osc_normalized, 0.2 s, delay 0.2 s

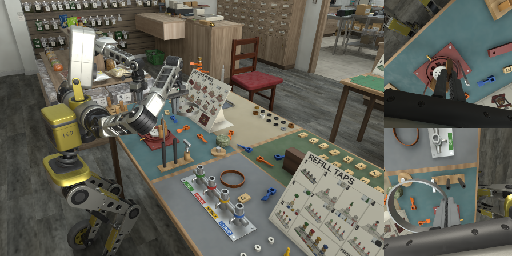R 318 -377 299, 0 0 -100, -100 4 0, 3. L 358 -1 209, 0 1 -100, 88 48 0, 8. Base. Camera -342 -1265 817, 57 67 -48, 76 -65 0

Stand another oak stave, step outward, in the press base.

[0.000, 0.000, 0.000, 0.000, 0.000, 0.000, 0.99, 0.186, -0.067, 0.008, -0.002, -0.004, 0.127, 1.00, 0.000, 0.000, 0.000]
